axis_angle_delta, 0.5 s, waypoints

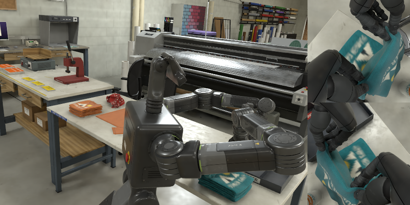R 373 29 224, -33 61 -72, 77 -26 -58, 0, tips 7 36 124, 21 48 125, 4 55 127, -13 47 122, -27 49 110. L 463 104 211, -44 54 -72, 5 81 58, 0, tips 20 -39 124, 21 -55 127, 3 -51 125, -13 -47 121, -28 -49 109. Base. Camera -230 -948 778, 23 92 -31, 97 -23 6

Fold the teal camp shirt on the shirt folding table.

right position: -1.4 2.2 4.3; rotation: 0.83 0.56 0.02 4.5; thumb: 1.2 3.2 -1.3; index: -0.2 -1.5 -0.7; middle: 0.0 -1.1 -0.6; ring: 0.0 0.1 0.0; little: 0.0 0.0 0.0
left position: -1.3 2.2 4.0; rotation: 0.83 0.55 -0.01 4.3; thumb: -0.2 -2.8 -1.4; index: -0.1 2.2 -0.9; middle: 0.1 0.7 -0.3; ring: 0.0 0.0 0.0; little: 0.0 0.0 0.0
base: 0.0 0.0 0.0
